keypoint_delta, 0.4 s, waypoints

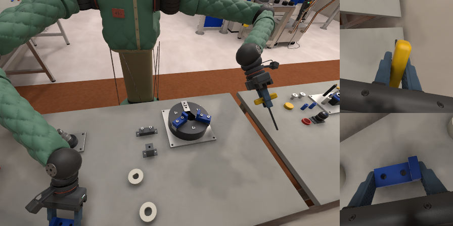R -293 617 47, -6 77 -64, -100 0 9, 68. L 411 418 421, 42 60 -68, -20 -67 -71, 17. Camera 648, 5 76 65, 100 -6 0

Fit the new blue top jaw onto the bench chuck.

R532375565544500534570500475 L500499500503512513496489489
